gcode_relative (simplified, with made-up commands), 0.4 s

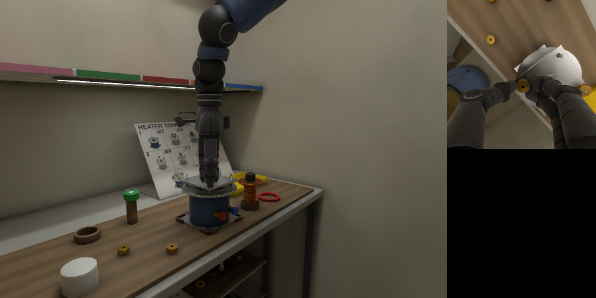R 831 -153 160, 0 0 -100, 74 -67 0, 15, tips 0 -19 176, 15 18 178, -15 18 178. Base. Camera 369 310 344, 66 -73 -17, -74 -67 1

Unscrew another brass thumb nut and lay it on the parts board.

G91 G1 X-1.6 Y20.3 Z29.3 A0.2 B0.0 C-7.5 S0.3
